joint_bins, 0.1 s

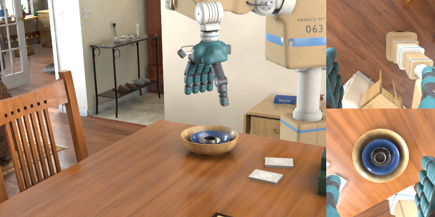R joints -5 96 100 -83 85 -2, 370 -577 213, -2 2 -100, -98 -17 1, 155, tips 0 -94 180, 43 87 184, 14 87 184, -14 87 184, -43 87 184. L joints 24 132 129 -43 84 -55, 283 336 434, 0 1 -100, 0 -100 -1, 156, tips 0 97 180, 43 -93 183, 14 -93 183, -14 -93 183, -43 -93 183. Torso joints 731. Camera 1868 -1067 641, -93 20 -29, 22 97 -4

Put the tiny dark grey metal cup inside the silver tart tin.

128 128 128 128 128 128 255 128 128 128 128 131 127 128 131 127 128 131 127 128 131 127 128 128 128 128 128 128 255 128 128 128 128 128 128 128 128 128 128 128 128 128 128 128 128
